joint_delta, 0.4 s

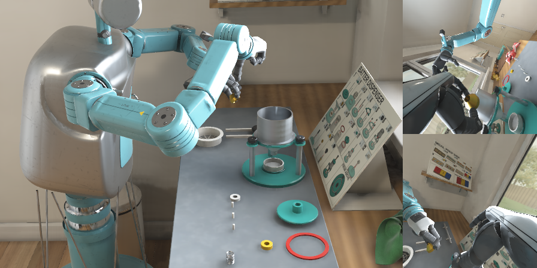R joints 104 44 -60 106 99 -61 25, 517 -59 333, -5 46 -89, 69 66 30, 51, tips 15 1 124, 15 90 125, 6 44 74. L joints 86 54 -81 135 16 -29 42, 490 25 202, 59 -44 -68, -17 75 -64, 16, tips 16 -24 106, 18 -65 107, 6 -45 66. Torso joints 200. Base. Camera 448 -1522 865, -4 89 -45, 100 3 -3

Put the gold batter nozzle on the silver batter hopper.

R436373487440437647527487t500512500i500494500m500500500 L368605662402400777517484t500496499i501505498m500500497 B500500500
